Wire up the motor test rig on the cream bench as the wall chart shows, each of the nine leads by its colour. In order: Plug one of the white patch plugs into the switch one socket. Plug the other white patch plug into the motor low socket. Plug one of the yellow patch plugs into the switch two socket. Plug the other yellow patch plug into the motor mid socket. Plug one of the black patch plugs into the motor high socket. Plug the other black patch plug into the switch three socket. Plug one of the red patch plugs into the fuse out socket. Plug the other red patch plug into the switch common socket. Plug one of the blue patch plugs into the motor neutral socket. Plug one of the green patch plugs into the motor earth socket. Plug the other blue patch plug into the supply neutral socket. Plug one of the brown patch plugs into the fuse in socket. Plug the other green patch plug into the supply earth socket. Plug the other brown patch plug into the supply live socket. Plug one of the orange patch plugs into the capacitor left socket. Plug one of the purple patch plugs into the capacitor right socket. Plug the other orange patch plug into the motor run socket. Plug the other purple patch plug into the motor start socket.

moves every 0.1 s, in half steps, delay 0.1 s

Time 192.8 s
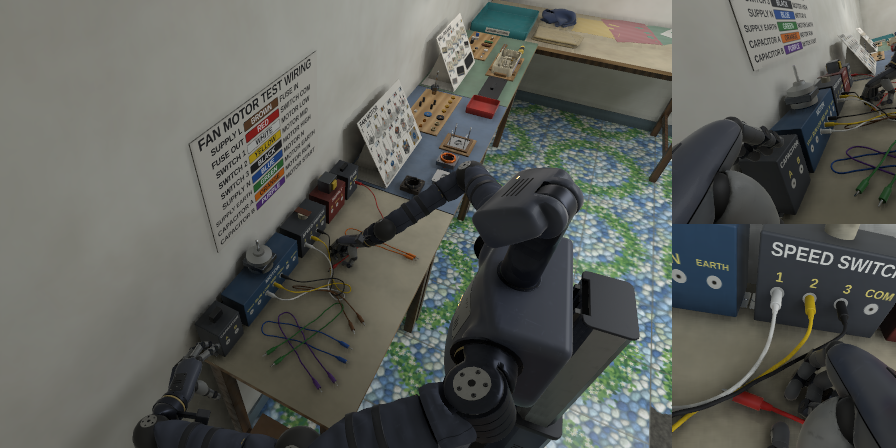C545 R508791497471590469427500569011t517528606i517566608m506543574r490540566l479539560e607708514 L431753378536580548513547413096t515512623i521394624m504394625r487393622l472396602e488712318

R492500491
R492500491i500499500
R493498490
R493500490
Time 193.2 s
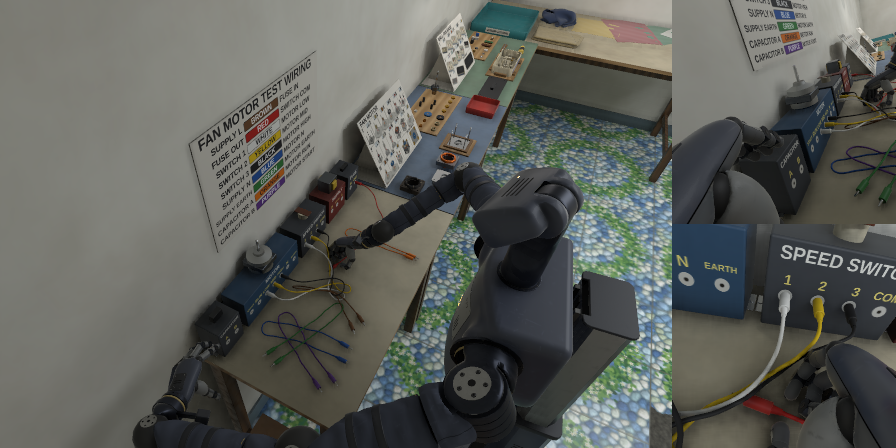C545 R506791495471590469427500569011t517528606i517566608m506543574r490540566l479539560e605709514 L431753378536580548513547413096t515512623i521394624m504394625r487393622l472396602e488712318

R493500490
R492500491
R490500490
R492500491
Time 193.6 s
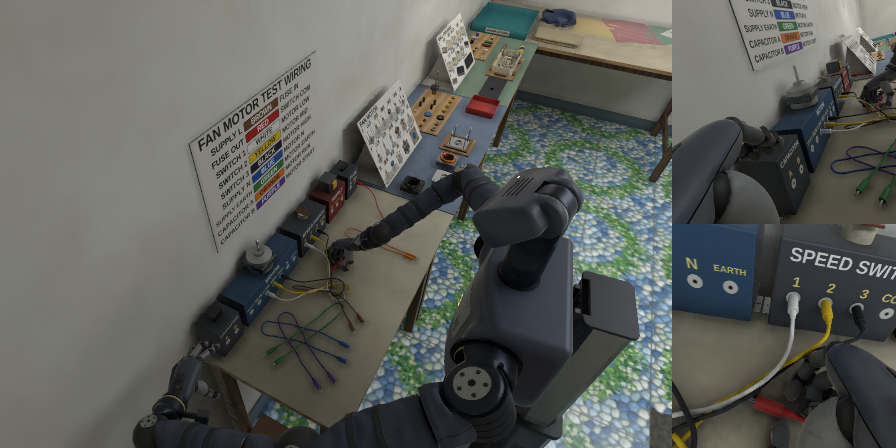C545 R504791493470590469427500569011t517528606i517566608m506543574r490540566l479539560e604710514 L431753378536580548513547413096t515512623i521394624m504394625r487393622l472396602e488712318

hold
hold
hold
hold
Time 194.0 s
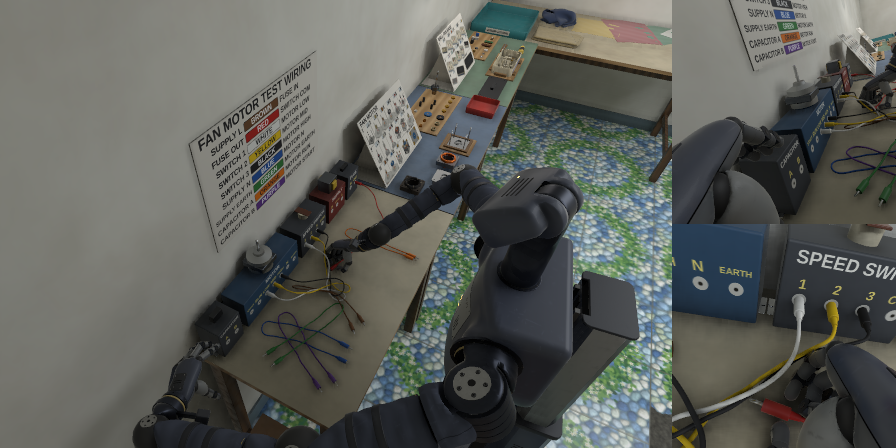C545 R503791492470590469427500569011t517528606i517566608m506543574r490540566l479539560e603710513 L431753378536580548513547413096t515512623i521394624m504394625r487393622l472396602e488712318

hold
hold
hold
hold
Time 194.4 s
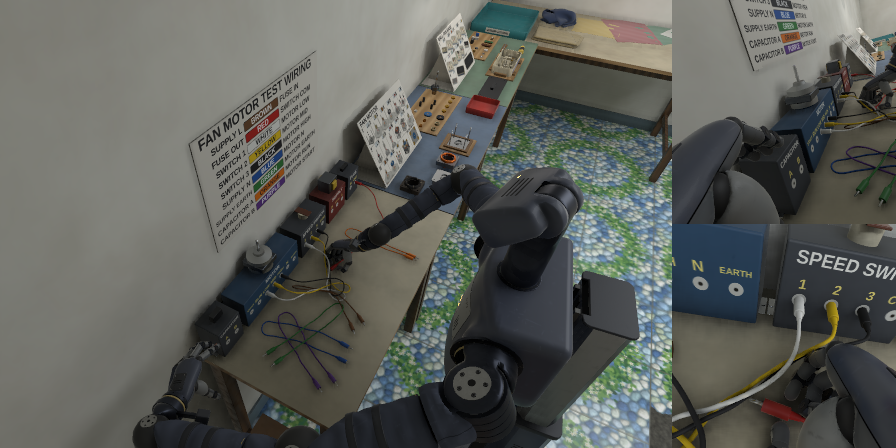C545 R503791492470590469427500569011t517528606i517566608m506543574r490540566l479539560e603710513 L431753378536580548513547413096t515512623i521394624m504394625r487393622l472396602e488712318

Ri500499499
hold
hold
R499502499
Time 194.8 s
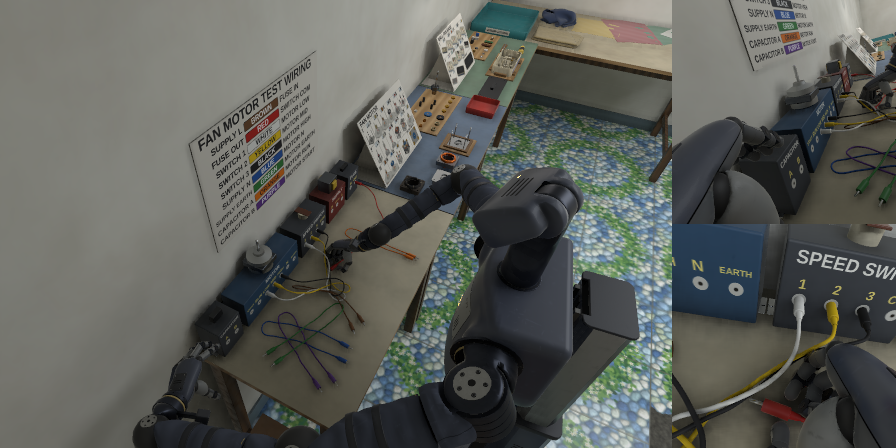C545 R503791492470590469427500569011t517528606i518565607m506543574r490540566l479539560e603710513 L431753378536580548513547413096t515512623i521394624m504394625r487393622l472396602e488712318

R499504499
R499504499
R499504499e503508497
R499506499i500500501e504512496
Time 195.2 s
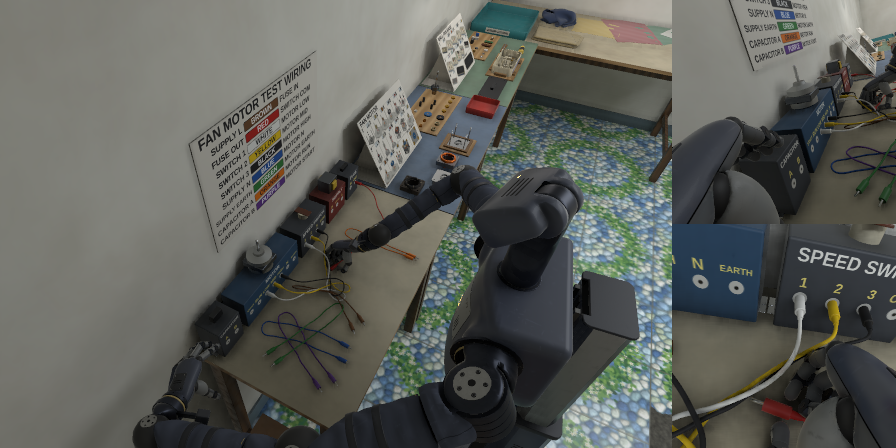C545 R503792492470590469427500569011t517528606i518565607m506543574r490540566l479539560e603711513 L431753378536580548513547413096t515512623i521394624m504394625r487393622l472396602e488712318

R501508499e503510497
R500500500e499498501
hold
R500500500
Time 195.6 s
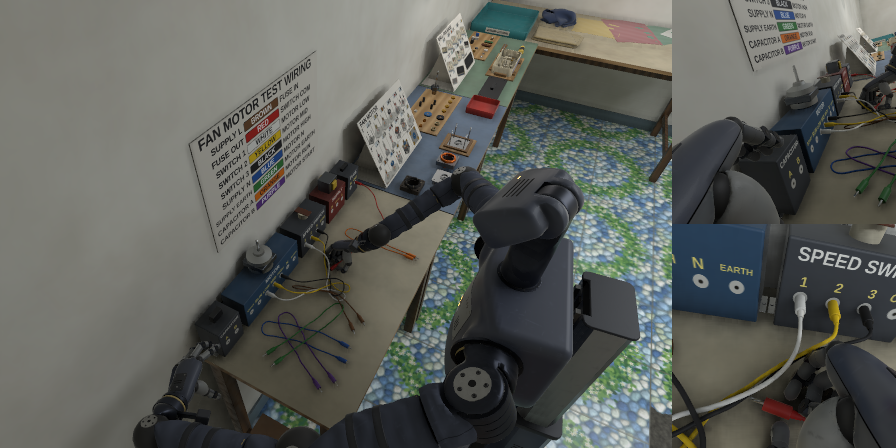C545 R503792492470590469427500569011t517528606i517566608m506543574r490540566l479539560e603712513 L431753378536580548513547413096t515512623i521394624m504394625r487393622l472396602e488712318

hold
hold
hold
Rt500505500i500494500
hold
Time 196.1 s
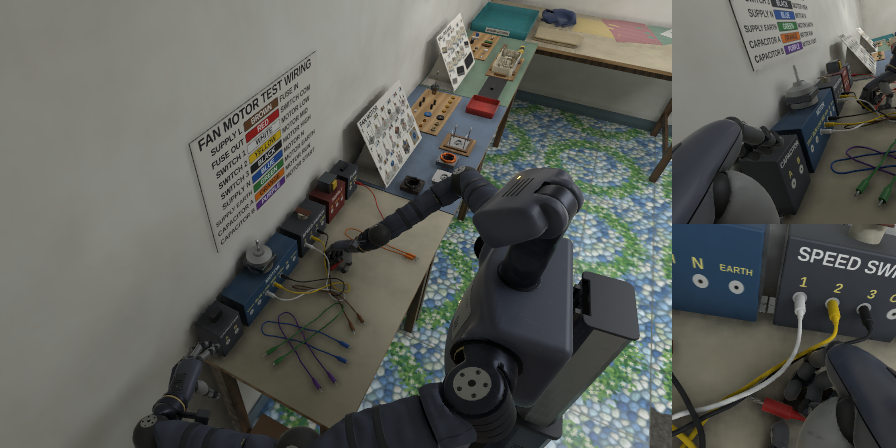C545 R503792492470590469427500569011t517528606i517566608m506543574r490540566l479539560e603712513 L431753378536580548513547413096t515512623i521394624m504394625r487393622l472396602e488712318

Ri501494500
R500502500i501494499
Rt500501500i501494499
Rt500502500i501495500
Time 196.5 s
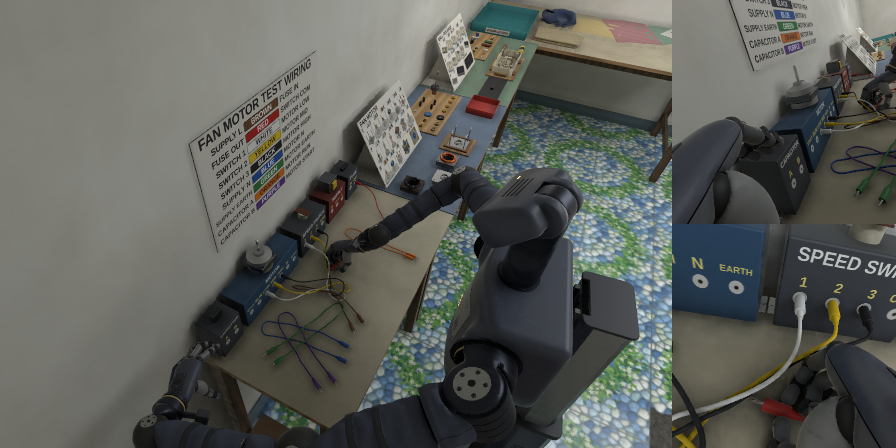C545 R503792492470590469427500569003t517533606i518559608m506543574r490540566l479539560e603712513 L431753378536580548513547413096t515512623i521394624m504394625r487393622l472396602e488712318

Rt500499500i500499500
Rt500502499i500496498m500500499r500500499l500500499
R500504497t500504498i500495497m500500497r500500497l501500497
Ri501495498
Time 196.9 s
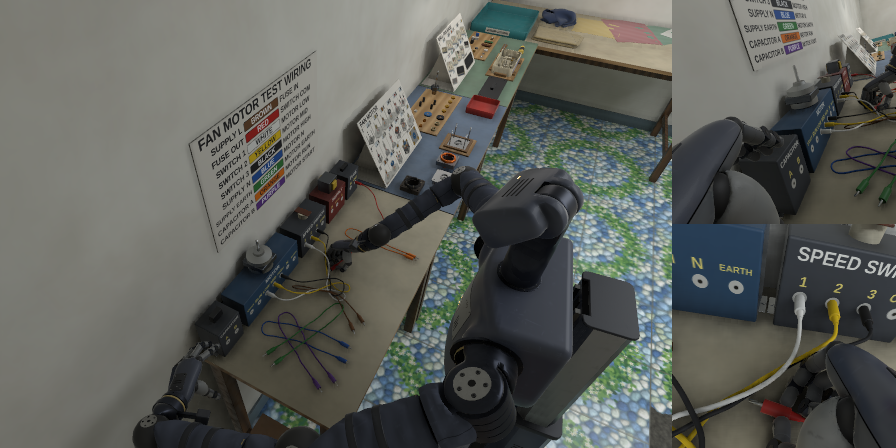C545 R503792492470590469427500569002t517533606i519557608m506544574r490540566l479539559e603712513 L431753378536580548513547413096t515512623i521394624m504394625r487393622l472396602e488712318

R500502500m500500497r500500497
Rm500500497r500500497l500500498
Rm500500497l500500498
Rm500500497r500500497l500500498
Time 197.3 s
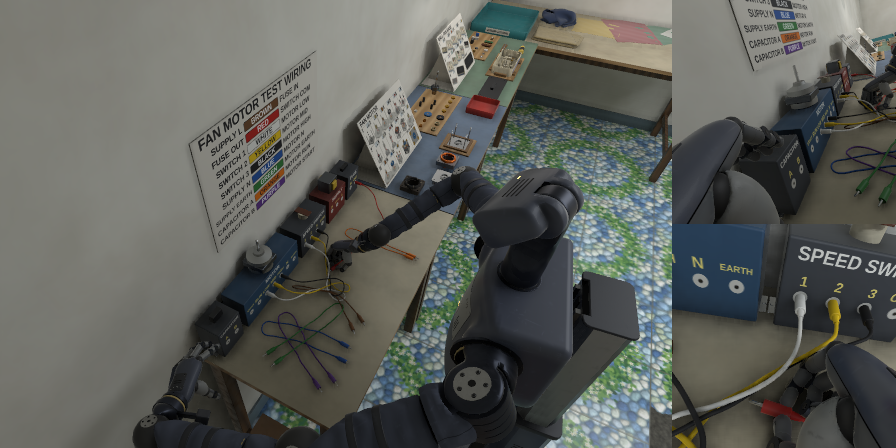C545 R503792492470590469427500569001t518534606i519556608m506544570r490540562l479539556e603712513 L431753378536580548513547413096t515512623i521394624m504394625r487393622l472396602e488712318

Rm500500497l500501498
Rt501505498i501494497m500500497r500501498
Rt501508496i502491495m500501498l500501498
R501500501t501509496i502490495m500501498r500501498
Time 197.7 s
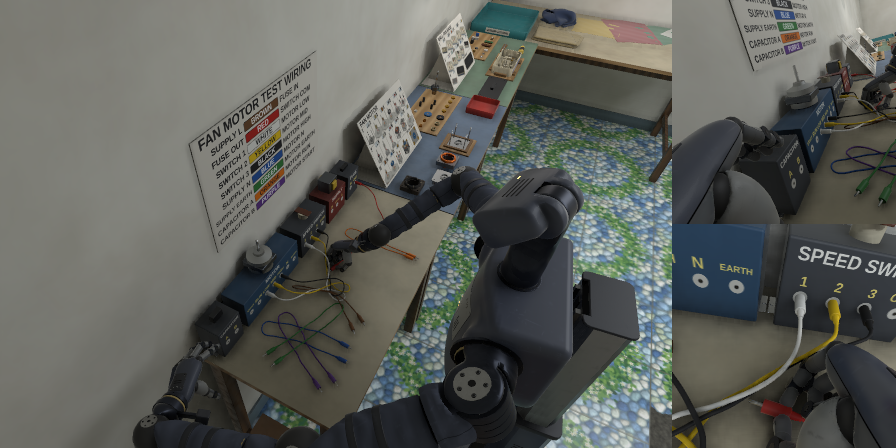C545 R503792492470590469427500569000t518534606i519556608m506544566r490541559l479540553e603712513 L431753378536580548513547413096t515512623i521394624m504394625r487393622l472396602e488712318

R504496504m500501498l500501498
R507492507r499501498
R508490509t500507497i499493496l500501499
R510490510t501505498i499495497r499501499
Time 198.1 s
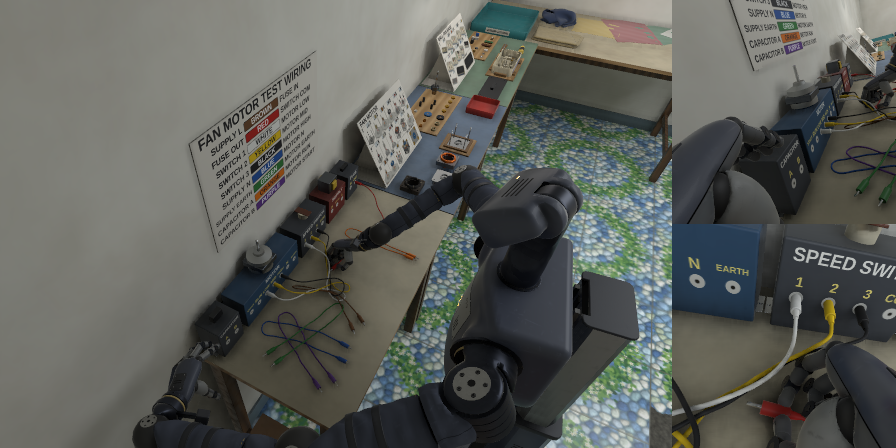C545 R504791493471590469427500568001t517534606i521555608m506545563r490542557l478541551e604711513 L431753378536580548513547413096t515512623i521394624m504394625r487393622l472396602e488712318

R508490509t501505498
R508490509r500501500
R507490510
R505492509
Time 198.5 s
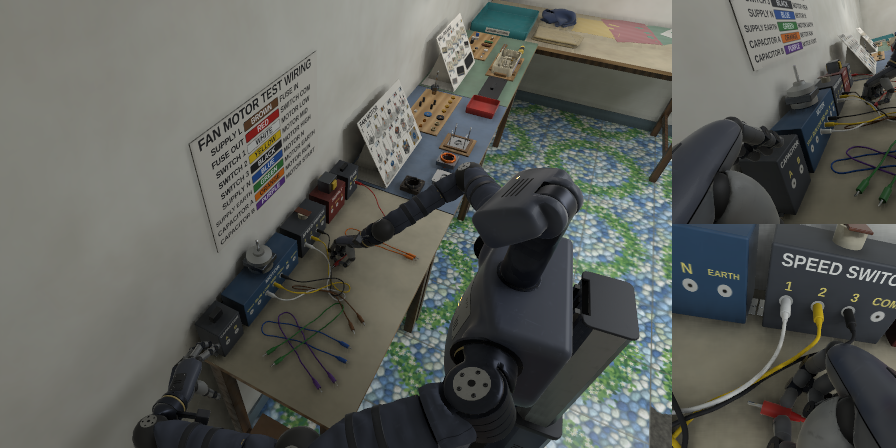C545 R506789495471590469427500568001t517534607i519555608m506545563r490542556l478542551e606709514 L431753378536580548513547413096t515512623i521394624m504394625r487393622l472396602e488712318

R504496504
hold
hold
R505494509497504497500
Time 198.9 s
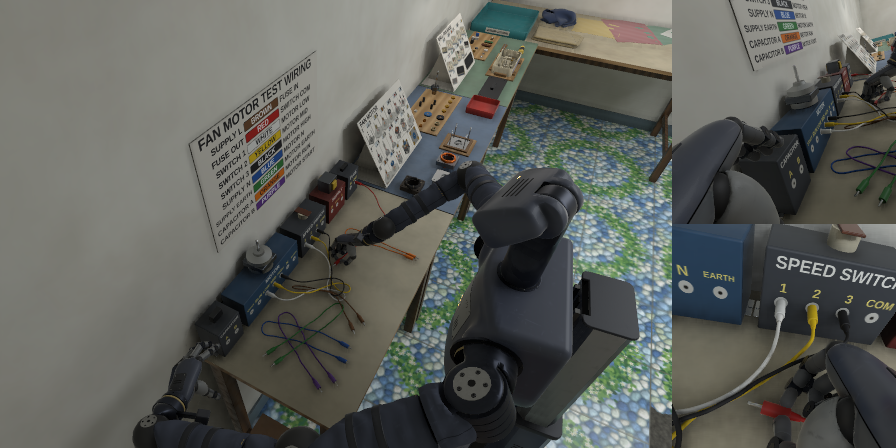C545 R507788496471590469427500568001t517534607i519555608m506545563r490543557l478542551e607707514 L431753378536580548513547413096t515512623i521394624m504394625r487393622l472396602e488712318

R511486520494512494500
R516478531492520491500
R520472536489524488500
R520472539489526488500
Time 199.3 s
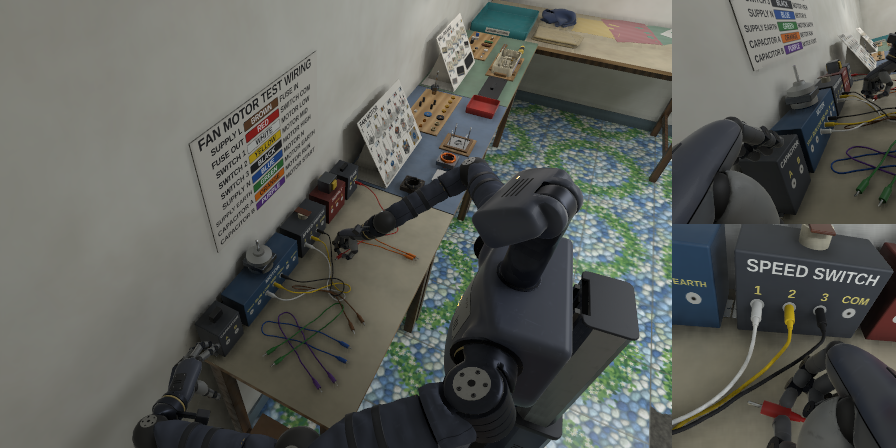C545 R510785501472590468435507576001t517534607i519555608m506545563r490543557l478542551e609705515 L431753378536580548513547413096t515512623i521394624m504394625r487393622l472396602e488712318

R519476537489528491500
R518480536487528493500
R514486531487528493500
R511492529489528494500
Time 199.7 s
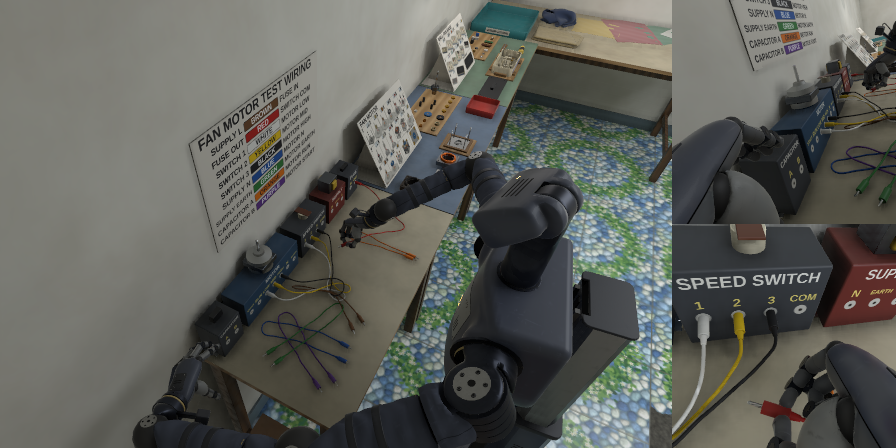C545 R514780509470589465453518587001t517534607i519555608m506545563r490543557l478542551e612700516 L431753378536580548513547413096t515512623i521394624m504394625r487393622l472396602e488712318

R507496524490530496500
R505500523492530497500
R501502521492530497500
R501502521492530497500
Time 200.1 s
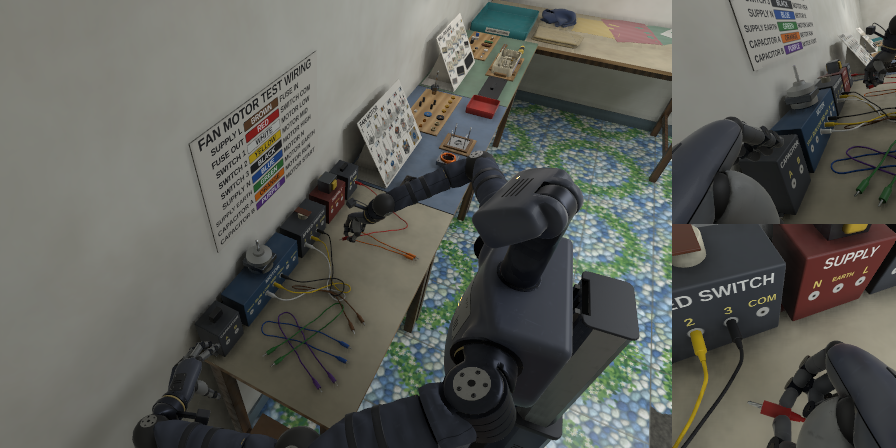C545 R515779515465587466474526593001t517534607i519555608m506545563r490543557l478542551e612700516 L431753378536580548513547413096t515512623i521394624m504394625r487393622l472396602e488712318

R497502523492530497500
R494502523490530498500
R490500521492530500500
R488502522492530500500
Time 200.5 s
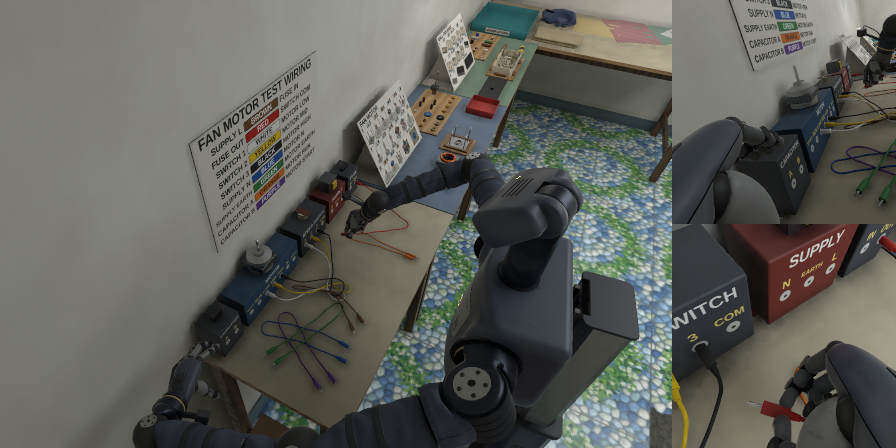C545 R514780520459586468497533594001t517534607i519555608m506545563r490543557l478542551e610701516 L431753378536580548513547413096t515512623i521394624m504394625r487393622l472396602e488712318

R487502521493530501500
R483502519494530500500
R481504518494530500500
R477506517496530501500
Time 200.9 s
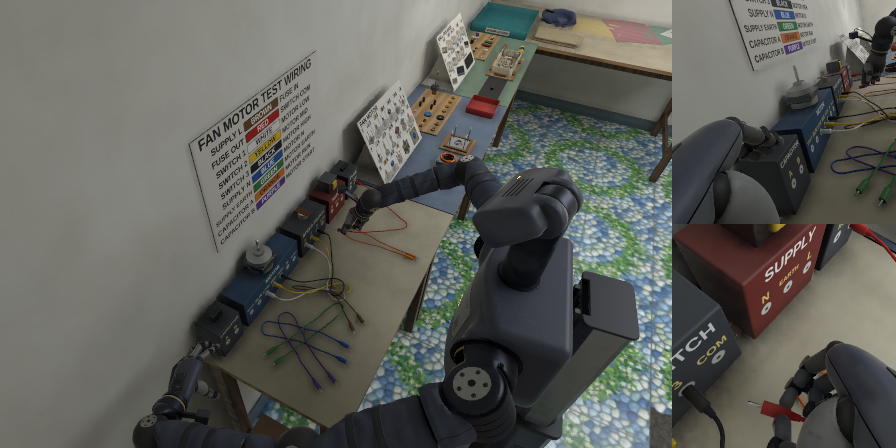C545 R510780524452584474518538591001t517534607i519555608m506545563r490543557l478542551e605703515 L431753378536580548513547413096t515512623i521394624m504394625r487393622l472396602e488712318

R476506515496530501500
R477506514496528501500
R480506511499524501500
R484504507499516501500
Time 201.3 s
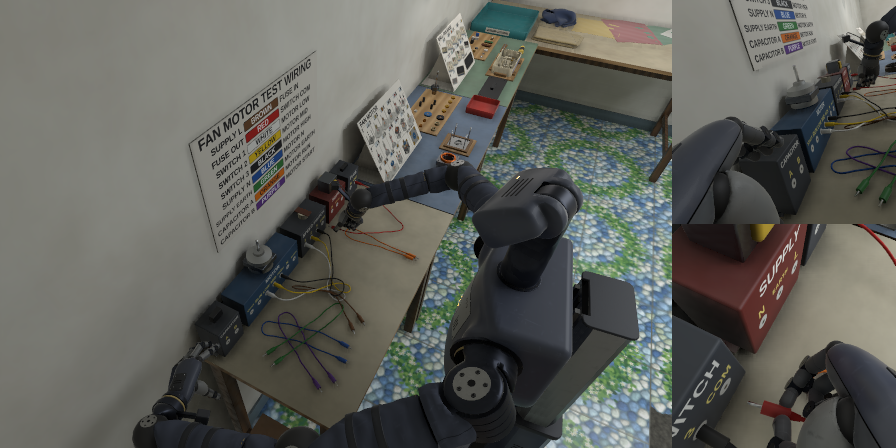C545 R505782528447583482537542583001t517534607i519555608m506545563r490543557l478542551e598707514 L431753378536580548513547413096t515512623i521394624m504394625r487393622l472396602e488712318

R490502504499510501500
R497502503500506500500
hold
hold
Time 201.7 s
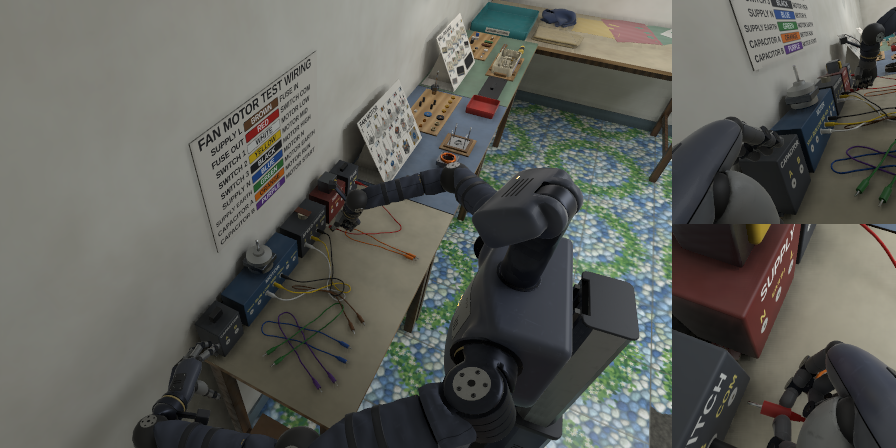C545 R503782529445582486542542580001t517534607i519555608m506545563r490543557l478542551e595709513 L431753378536580548513547413096t515512623i521394624m504394625r487393622l472396602e488712318

R497498500500504500500t501506497i501494497m500500501l500500501
R493496501500508500500t501509495i501491495
R493494501500508500500t501511494i502490494
R494496500500508500500t501511495m500500499l501500499
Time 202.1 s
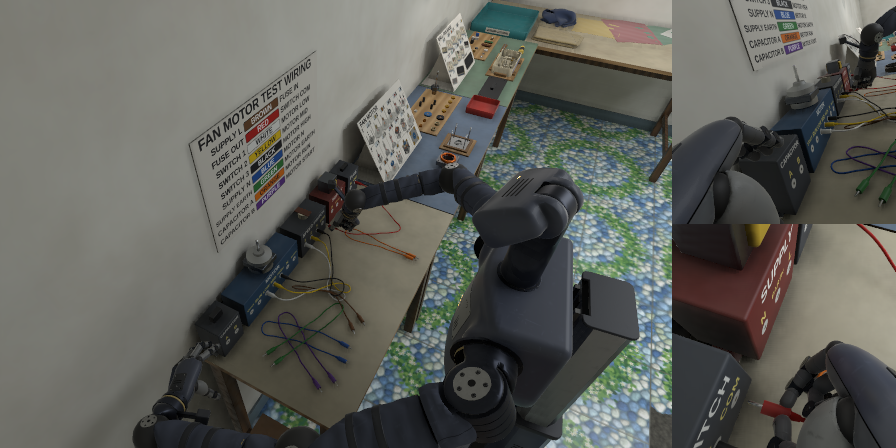C545 R502782529445582488545542579001t517534606i519555608m506545564r490543557l478542552e594709513 L431753378536580548513547413096t515512623i521394624m504394625r487393622l472396602e488712318

R496498501r500500499
hold
hold
hold
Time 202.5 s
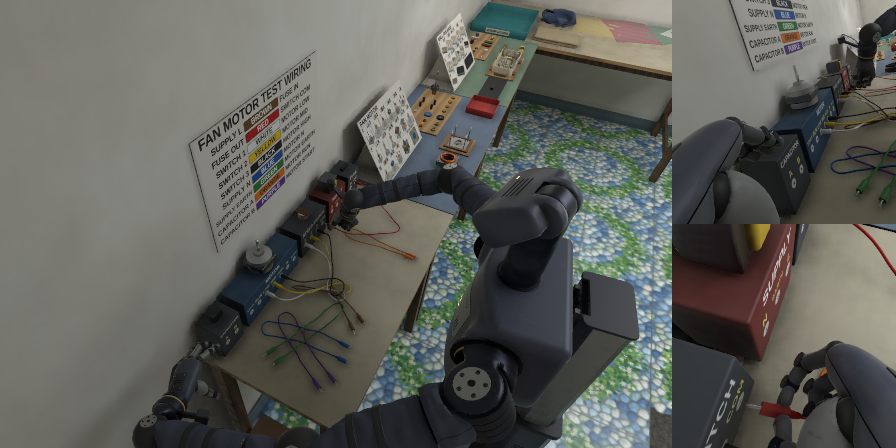C545 R501781530444582489547542577000t517534607i521555608m506545563r490543556l478542551e593709513 L431753378536580548513547413096t515512623i521394624m504394625r487393622l472396602e488712318

R500500500497504494500
R500500500495508489500
R499500499493508487500
R499500499493508487500
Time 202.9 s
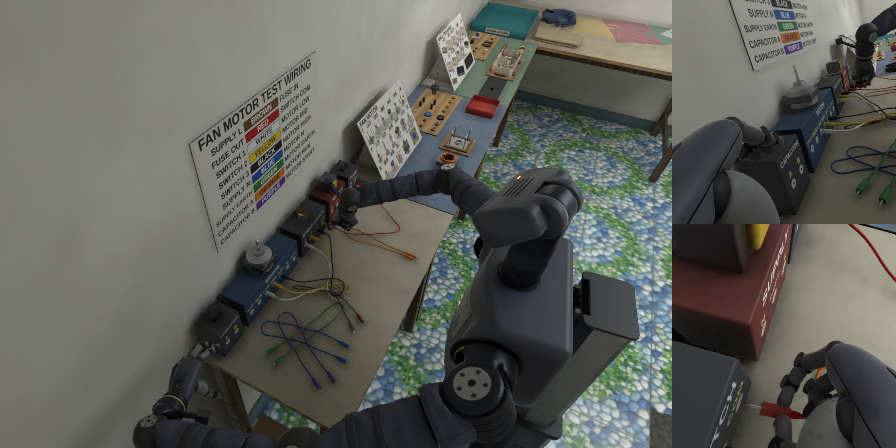C545 R501782529448585489553542574000t517535607i521555608m506545563r490543556l478542551e591709512 L431753378536580548513547413096t515512623i521394624m504394625r487393622l472396602e488712318

Rt503511494i499489494
hold
hold
hold
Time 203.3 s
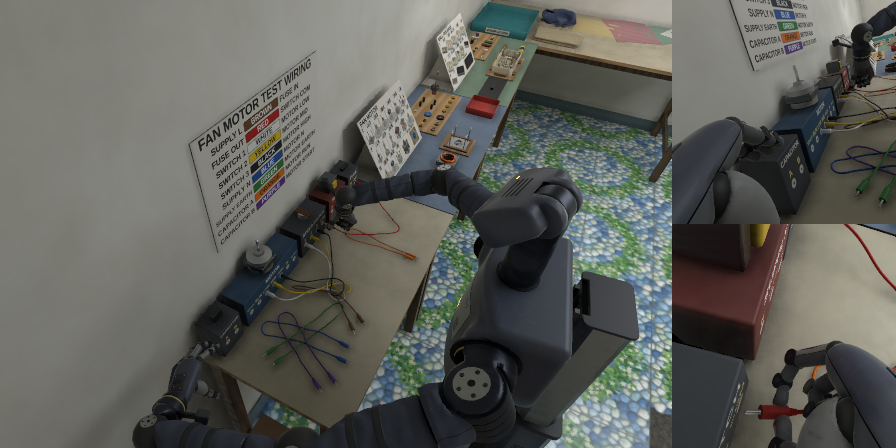C545 R501781529452587488556541572000t516534607i526553608m506545563r490543556l478542551e587710512 L431753378536580548513547413096t515512623i521394624m504394625r487393622l472396602e488712318

hold
R504502493511496506500t505510494e514492506
R509502486521490513500t505508496i495493496e527494508
R513500476523486506500t504507496i494495496
